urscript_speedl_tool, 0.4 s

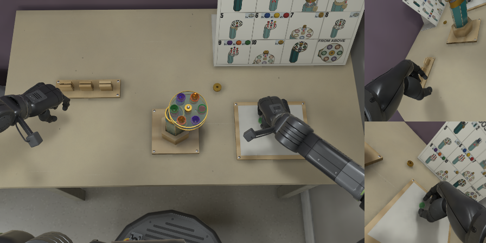R 243 1066 350, 0 100 0, -14 0 99, 14, tips 15 27 124, 15 67 126, 6 44 74, -10 41 66, -22 39 60. L -328 963 333, -1 100 0, -65 -1 -76, 13, tips 15 -27 125, 15 -67 125, 7 -44 74, -10 -40 66, -21 -39 60. Base. Camera 1091, 1 95 31, 100 -1 0

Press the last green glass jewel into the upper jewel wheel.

speedl(in_tool([0.000, 0.000, 0.000, 0.00, 0.00, 0.00]), a=5) # right
rq_move(239) # right
set_thumb([0.000, 0.010, 0.000]) # right
set_index([0.003, -0.019, 0.000]) # right
set_middle([0.000, 0.000, 0.000]) # right
set_ring([0.000, 0.000, 0.000]) # right
set_little([0.000, 0.000, 0.000]) # right
speedl(in_tool([0.000, 0.000, 0.000, 0.00, 0.00, 0.00]), a=5) # left
rq_move(221) # left
set_thumb([0.000, 0.000, 0.000]) # left
set_index([0.000, 0.000, 0.000]) # left
set_middle([0.000, 0.000, 0.000]) # left
set_ring([0.000, 0.000, 0.000]) # left
set_little([0.000, 0.000, 0.000]) # left
set_base([0.000, 0.000, 0.000])
